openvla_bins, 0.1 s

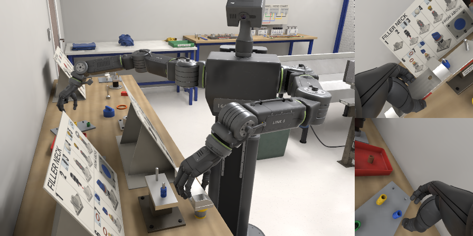R -514 -42 1441, -1 93 37, -73 25 -63, 40, tips 13 13 104, 20 66 105, 6 66 105, -8 34 55, -18 33 50. L 38 173 746, -2 92 39, 96 -9 27, 40, tips 14 -13 105, 17 -66 106, 3 -66 105, -11 -66 102, -23 -61 91. Base. Camera 618, 1 -92 -39

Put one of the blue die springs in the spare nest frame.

128 129 128 128 128 128 128 128 128 128 128 128 128 128 128 128 128 128 128 128 128 128 128 128 128 128 128 128 77 127 129 128 128 128 128 128 128 128 128 128 128 128 128 128 128 128 128
